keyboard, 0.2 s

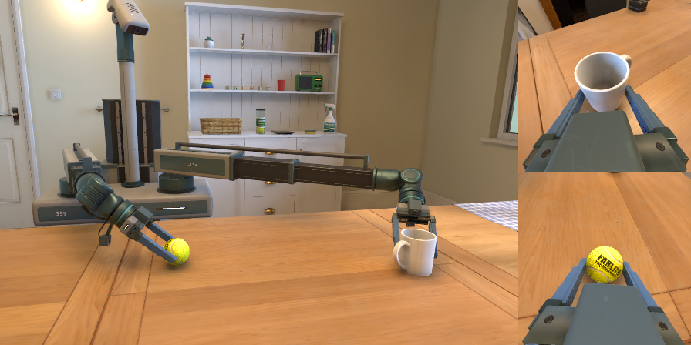R -208 377 833, 79 62 0, 0 1 -100, 65. L 398 364 833, -22 56 -80, -96 -1 27, 76. Camera 411, 0 20 98, 100 -2 0

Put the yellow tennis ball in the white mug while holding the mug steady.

R> d6 r4 e1 l1 x10 L> x10
